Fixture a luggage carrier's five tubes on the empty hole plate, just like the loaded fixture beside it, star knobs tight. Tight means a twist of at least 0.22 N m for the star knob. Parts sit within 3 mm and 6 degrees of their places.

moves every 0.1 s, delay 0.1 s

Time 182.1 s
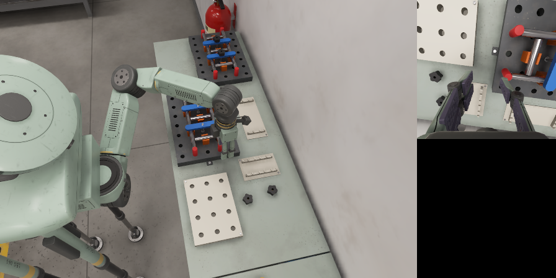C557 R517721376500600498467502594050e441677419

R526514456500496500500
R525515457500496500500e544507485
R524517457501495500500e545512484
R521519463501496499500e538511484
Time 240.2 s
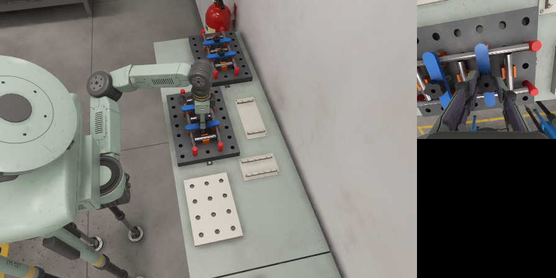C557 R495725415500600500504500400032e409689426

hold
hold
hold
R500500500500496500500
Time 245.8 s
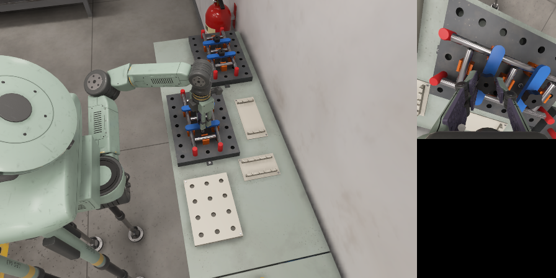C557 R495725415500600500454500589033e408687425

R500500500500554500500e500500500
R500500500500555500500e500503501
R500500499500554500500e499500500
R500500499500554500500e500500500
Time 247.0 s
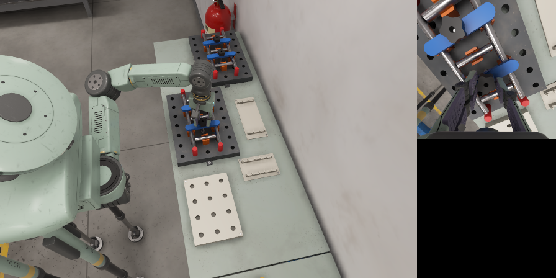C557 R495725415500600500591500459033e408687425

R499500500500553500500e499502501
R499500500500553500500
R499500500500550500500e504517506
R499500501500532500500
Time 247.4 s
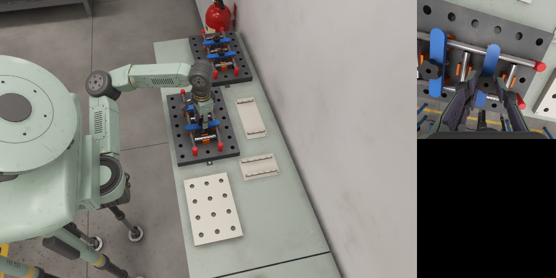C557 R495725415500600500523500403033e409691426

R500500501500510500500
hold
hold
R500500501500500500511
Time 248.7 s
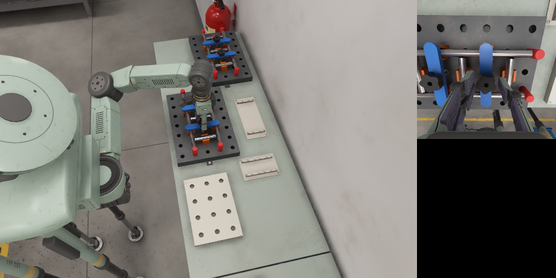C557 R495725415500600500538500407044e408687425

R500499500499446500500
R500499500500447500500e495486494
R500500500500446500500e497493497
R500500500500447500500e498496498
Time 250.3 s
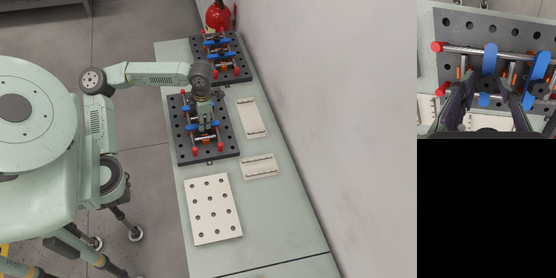C557 R495725415500600500459500591044e406681422

R500500500500446500500e500498499
R500500500500446500500e500498499
R500500500500447500500e501503501
R500500500500447501500e501504502
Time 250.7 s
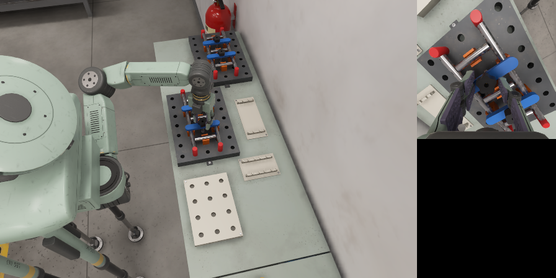C557 R495725415500600500405500532044e406680422

R500500500500447500500e501501501
R500500500500446500500e499497499
R500500500499445500500e499498499
R500500500499447500500e500498499
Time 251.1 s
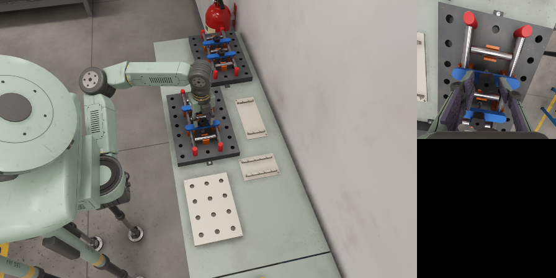C557 R495725415500600500417500444044e406681422

R500500500500459500500
R500500500500479500500
hold
hold
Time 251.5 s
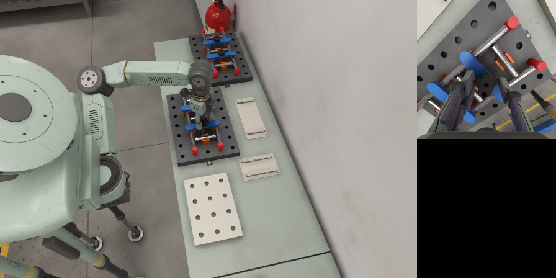C557 R495725415500600500453500412044e405679421

R500500500500501500460
R500500500500501500460
R500500500500500500460
R500500500500500500462
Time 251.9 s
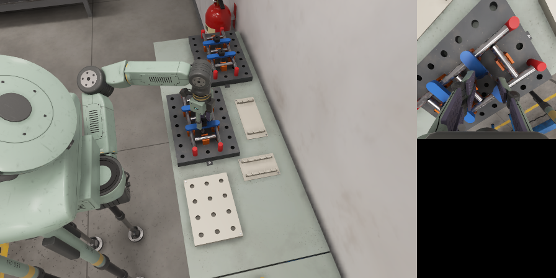C557 R495725415500600500453500412034e405679421

R500500500
hold
hold
hold
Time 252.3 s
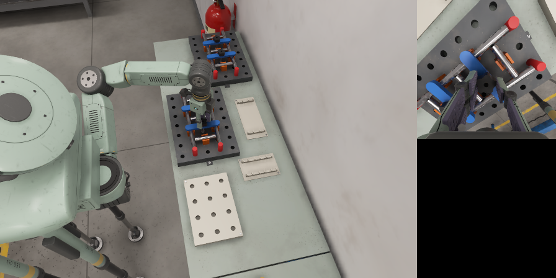C557 R495725415500600500453500412033e405679421

hold
hold
R500500500500523500500e503513506
R500500500500545500500
R500500500500553500500
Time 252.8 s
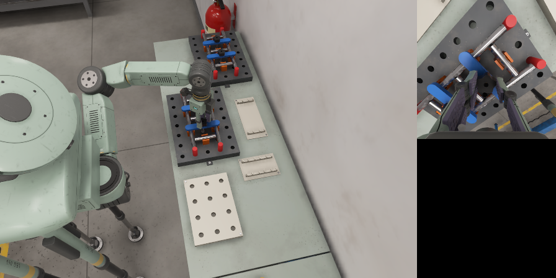C557 R495725415500600500433500426033e406683423

R500500500500553500500e504512505
R500500500500554499500e502506502
R500500500500554499500e500501500
R500500500500554499500e500500500
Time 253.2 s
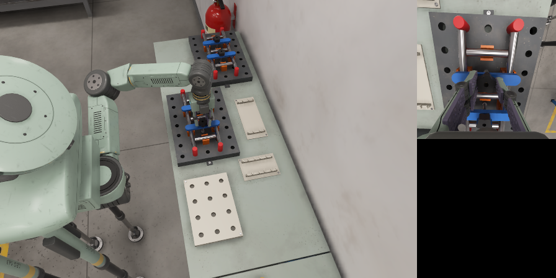C557 R494725415500600500401500487033e407687425

R500500499500554499500e499500500
R500500499500553499500e500503501
R500500499500555499500e499503501
R500500499500554499500e500503501
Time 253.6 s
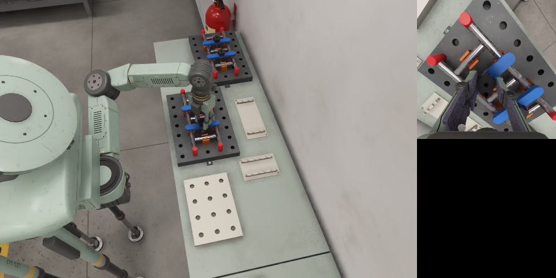C557 R495725415500600500429500571033e408687425

R500500499500554500500e499500500
R500500499500554500500e500501500
R500500499500553500500e500500500
R500500499500553500500e500502501
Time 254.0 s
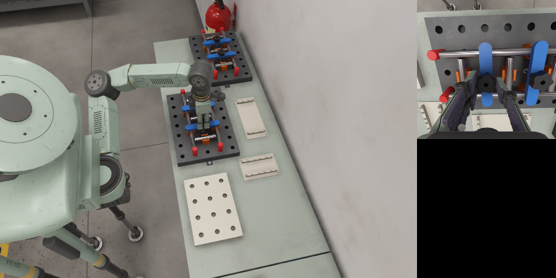C557 R495725415500600500494500600033e408688425

R500500499500555500500e500499500
R500500499500554500500e500500500
R499500499500554500500e498495498
R499500499500554500500e499500500
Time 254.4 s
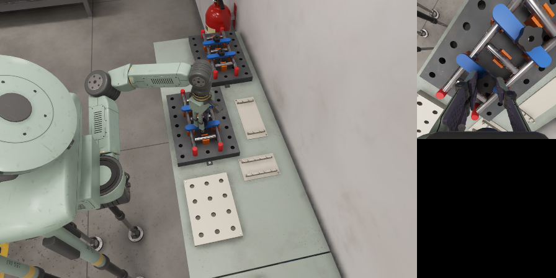C557 R495725415500600500569500573033e408688425

R499500499500553500500e499498499
R499500499500554500500e500503501
R499500499500554500500e499500500
R499500499500554500500e499503501
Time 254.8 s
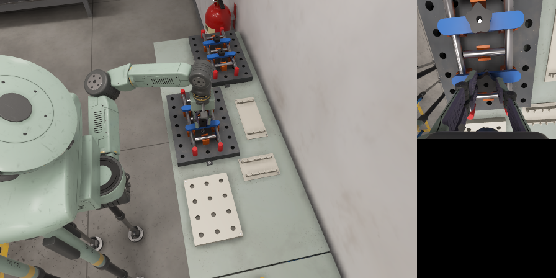C557 R495725415500600500599500489033e408687425

R499500500500554499500e498499499
R499500500500554499500e499502500
R499500500500554499500e498498499
R499500500500554500500
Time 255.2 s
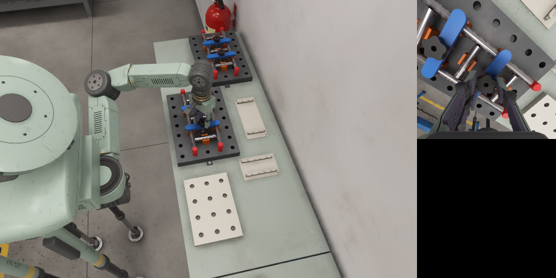C557 R495725415500600500568500427033e408687425

R499500500500550500500e503513505
R499500500500531500500
hold
hold
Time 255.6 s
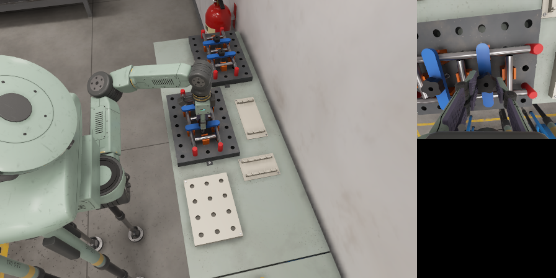C557 R495725415500600500507500400033e409690426

hold
R500500500500500500511
hold
hold
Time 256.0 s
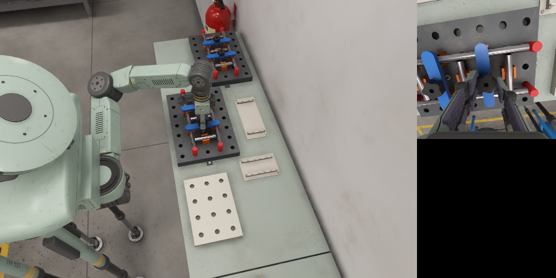C557 R495725415500600500505500400035e409691426

hold
R500500500500487500500
R500500500500465500500
R500500500500451500500e493480492
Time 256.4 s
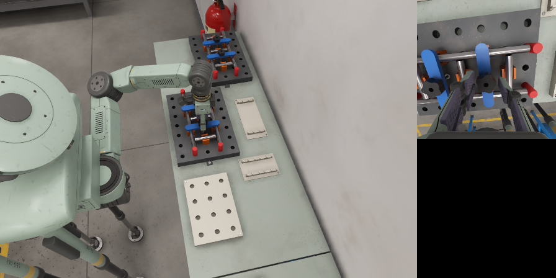C557 R495725415500600500513500401044e409690426

R500500500500447500500
R500499500500447500500
R500499500499447500500e497492496
R500500500499447500500e498496498
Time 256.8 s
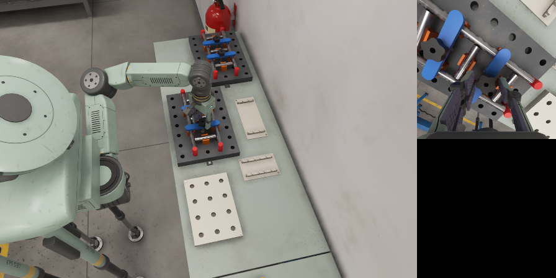C557 R495725415500600500579501439044e406681422

R500501501500446500500e499500500
R500500500500445500500e500502501
R500500500500445500500e500502501
R500500500500446500500e501504502
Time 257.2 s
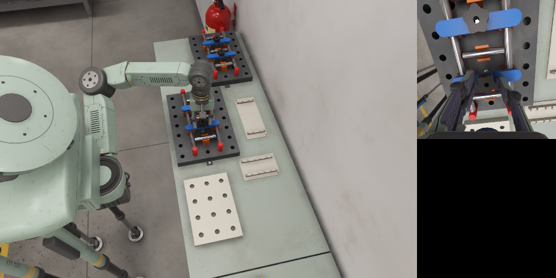C557 R495725415500600500599500516044e406681422

R500500500500446500500e500498499
R500500500500447500500e500498499
R500499500500446500500e500500500
R500500500500445500500e501502501
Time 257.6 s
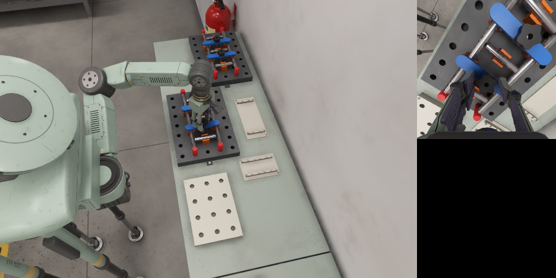C557 R495725415500600500547500588044e406681422

R500500500500447500500e500498499
R500500500500447500500e500500500
R500500500500446500500e500502501
R500500500499446500500e500501500
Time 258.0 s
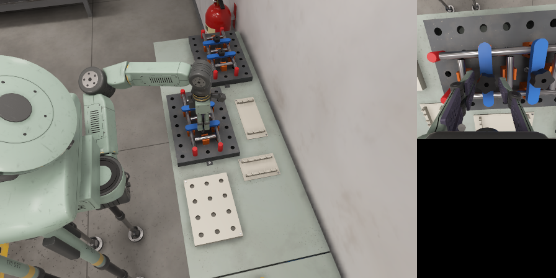C557 R495725415500600500477500597044e406681422

R500500499499446500500e500498499
R500500500500446500500e500498499
R500500500500447500500e501503502
R500500500500447500500e501501501
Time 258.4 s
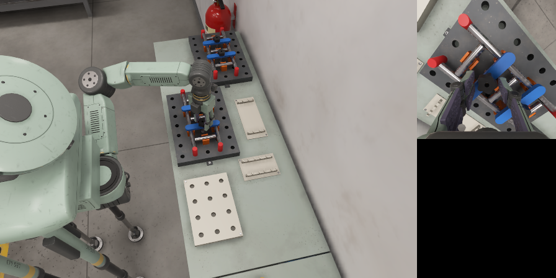C557 R495725415500600500413500549044e406680422

R500500500500446500500e501502501
R500500500500446501500e500498499
R500500500499446500500e501500500
R500500500499445500500e500500500
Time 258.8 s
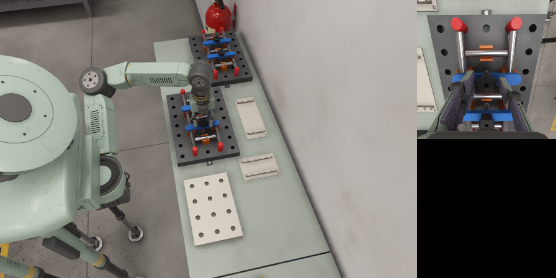C557 R495725415500600500408500461044e406681422

R500500500500446500500e500500500
R500500500500458500500
R500500500500481500500
hold
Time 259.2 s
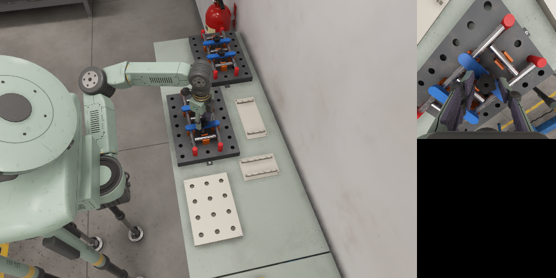C557 R495725415500600500450500413044e406680422

hold
R500500500500500500460
R500500500500500500460
R500500500500500500460
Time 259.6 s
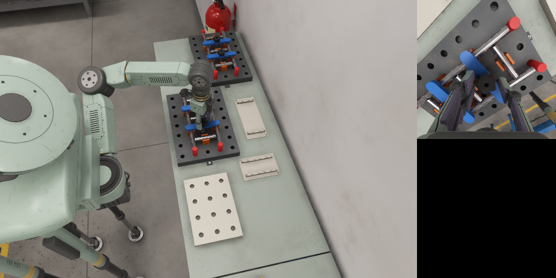C557 R495725415500600500454500411040e405679421

R500500500500500500460
hold
hold
hold
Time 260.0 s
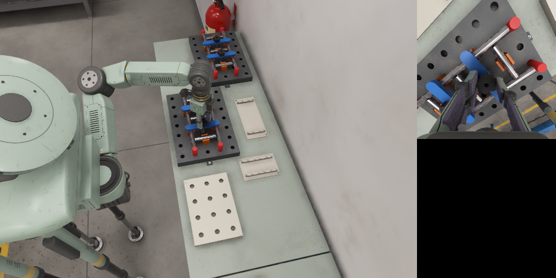C557 R495725415500600500454500411033e405679421

hold
hold
hold
R500500500500523500500e503513506
R500500500500546500500
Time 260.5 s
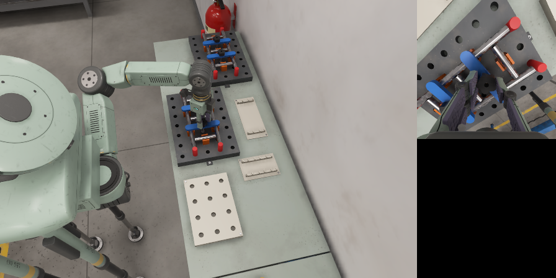C557 R495725415500600500454500411032e405679421

R500500500500553500500
R500500500500554500500e504512505
R500500500500555500500e502505502
R500500500500554500500e500500500
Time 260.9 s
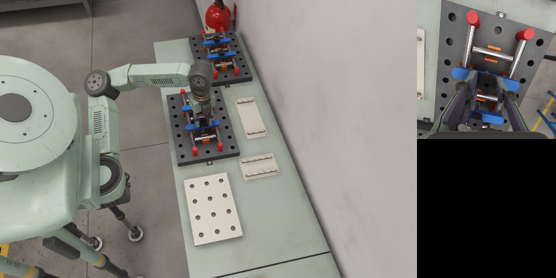C557 R495725415500600500403500477032e408687425

R500500500500553500500e500500500
R500500500500554500500e498497499
R500500500500553499500e500501500
R500500500500554499500e499498499
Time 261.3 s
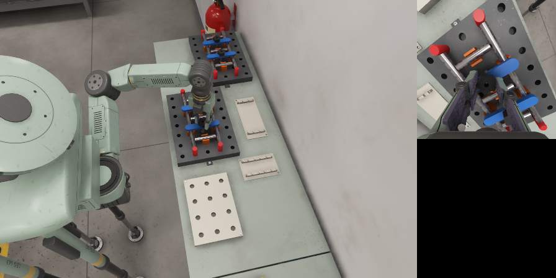C557 R495725415500600500417500555032e408687425

R500500500500554499500
R500500500500555499500e499500500
R501500500500554499500e500501500
R501500500500553499500e499498499
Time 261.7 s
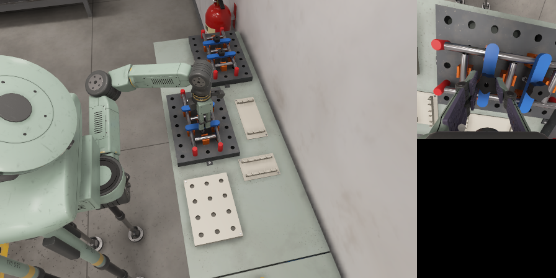C557 R495725415499600500483500599032e408687425

R501500500500554499500e500503501
R501500500500554499500e499500500
R501500500500554499500e500503501
R501500499500554499500e499500500
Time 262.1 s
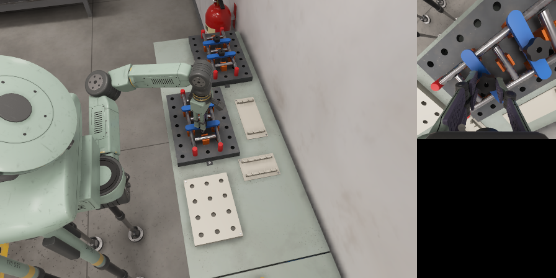C557 R495725415499600500561500579032e408688425

R500500499500554499500e499501500
R500500499500554499500e498499499
R500500499500554499500e500503501
R500500499499554499500e499500500
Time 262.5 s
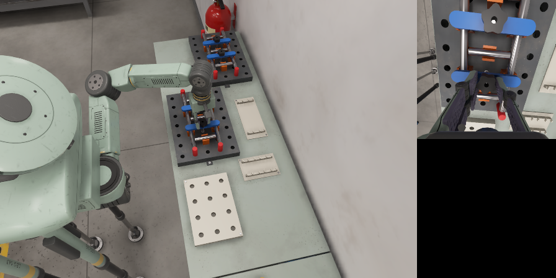C557 R495725415499600500598500519032e408687425

R500500499499555499500e499498499
R500500499499554499500e498498499
R500500499499554499500
R500500499499553500500e500503501
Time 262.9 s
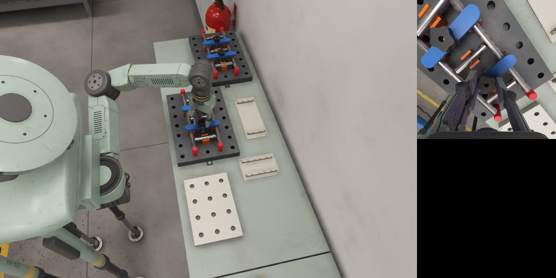C557 R495725415500600501581501441032e408687425

R500500499499555500500e500503501
R500500499499550500500
R500500499499531500500
R500500500499512500500
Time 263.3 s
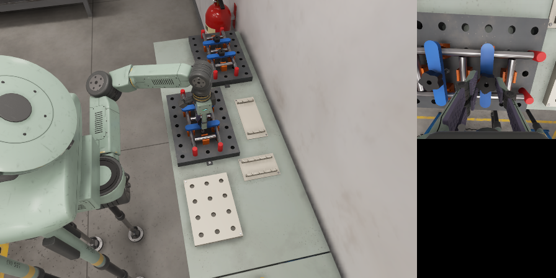C557 R495725415500600501509501400032e409691426

hold
hold
R500500500499499500512
hold
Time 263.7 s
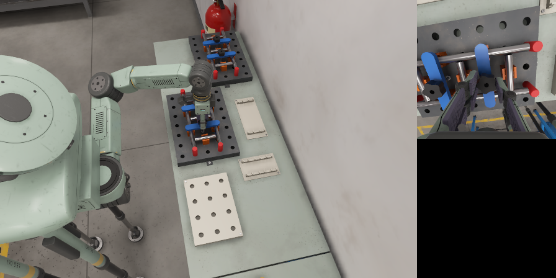C557 R495725415500600501505501400032e409691426

hold
R499500500500500500500
R499500500500497500500
R500500500500478500500
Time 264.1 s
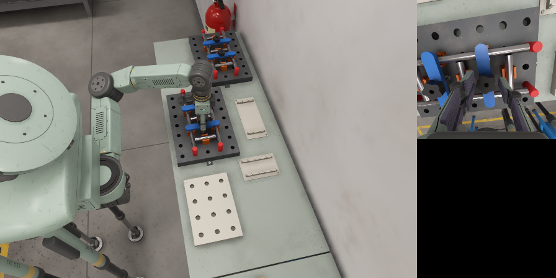C557 R495725415500600500505500400044e409691426

R500500500500459500500e494484494
R500500500500450500500
R500500499500449500500e494478491
R500500500500448500500
